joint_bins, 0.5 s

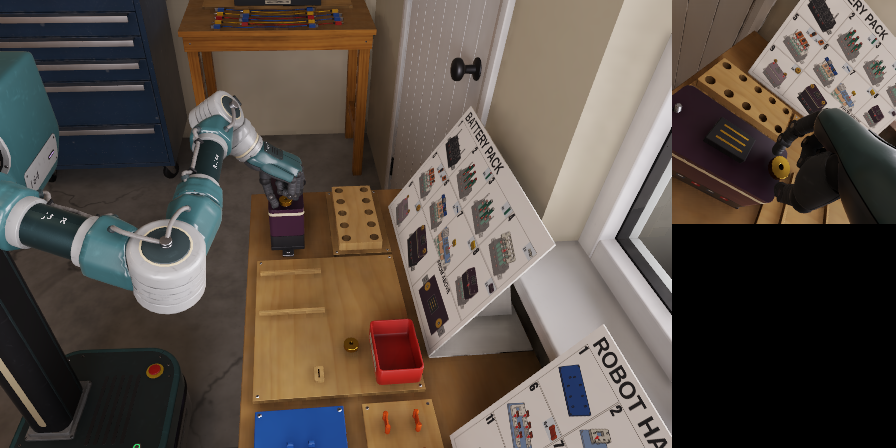R joints 78 20 -81 110 42 -94 81, 522 68 122, 3 -1 -100, 100 4 3, 14, tips 5 27 124, 25 67 126, 7 45 69, -10 41 62, -21 41 56. Torso joints 605. Camera 563 -749 758, 6 75 -65, 100 -6 2

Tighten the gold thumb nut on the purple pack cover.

128 128 128 128 128 128 128 0 135 136 128 123 119 126 128 128 128 128 128 128 128 128 128 128
